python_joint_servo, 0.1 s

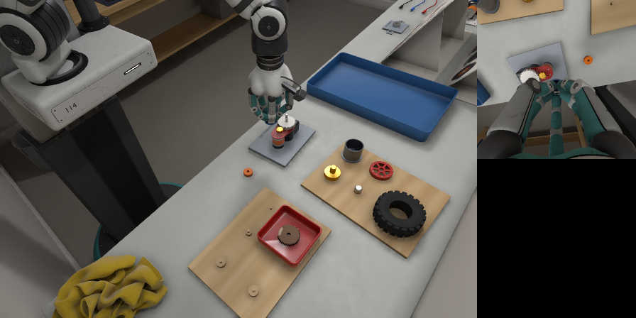R joints -32 32 106 0 42 -169, 501 277 147, 0 0 -100, -93 -36 0, 10, tips 0 -13 147, 13 -4 147, 8 11 146, -7 10 148, -12 -4 146. Torso joints 780. Camera 849 -211 680, -46 46 -76, 78 62 -9
arm.servo_j([-0.559, 0.561, 1.851, -0.002, 0.732, -2.945])
arm.gripper.move(0.010)
arm.move_thumb(0.000, -0.013, 0.147)
arm.move_index(0.013, -0.004, 0.147)
arm.move_middle(0.008, 0.011, 0.146)
arm.move_ring(-0.007, 0.010, 0.148)
arm.move_little(-0.012, -0.004, 0.146)
torso.move(0.780)

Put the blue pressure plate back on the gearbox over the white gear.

arm.servo_j([-0.627, 0.621, 1.746, -0.003, 0.778, -2.942])
arm.gripper.move(0.000)
arm.move_thumb(0.000, -0.003, 0.141)
arm.move_index(-0.002, 0.001, 0.139)
arm.move_middle(0.000, -0.001, 0.139)
arm.move_ring(0.002, -0.003, 0.138)
arm.move_little(0.000, 0.000, 0.139)
